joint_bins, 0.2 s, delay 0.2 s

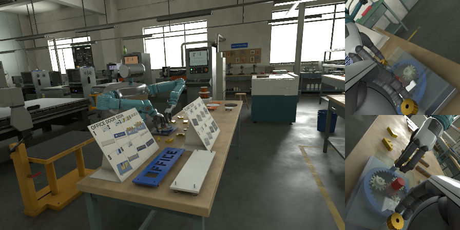R joints 109 49 -105 107 113 -43 -35, 491 -112 64, 2 7 -100, 15 99 7, 29, tips 15 25 124, 22 68 125, 4 68 125. L joints 115 38 -110 113 104 -39 -17, 454 53 65, 2 1 -100, -10 100 1, 27, tips 15 -26 124, 21 -67 125, 4 -69 125. Torso joints 208. Base. Camera 1463 -1292 518, -57 79 -23, 82 57 -6

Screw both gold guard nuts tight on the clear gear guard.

124 112 135 103 145 92 73 79 128 128 128 128 128 128 128 128 128 125 127 133 146 65 102 231 76 128 129 129 128 128 129 128 128 128 128 128 128 128
